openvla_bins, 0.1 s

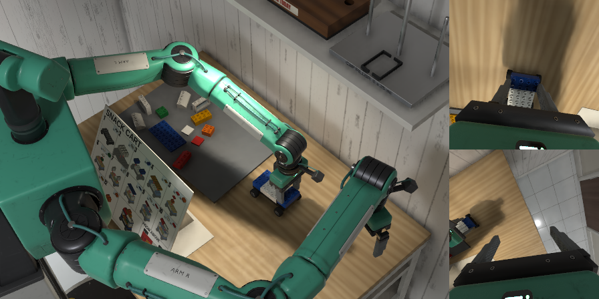R 317 188 1444, 6 63 78, 42 69 -59, 110. L 184 124 1824, 6 63 78, -71 57 -40, 57. Base. Camera 1580, -6 -63 -78

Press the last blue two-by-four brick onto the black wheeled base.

128 128 128 128 128 128 255 127 127 129 128 128 128 108 128 128 128
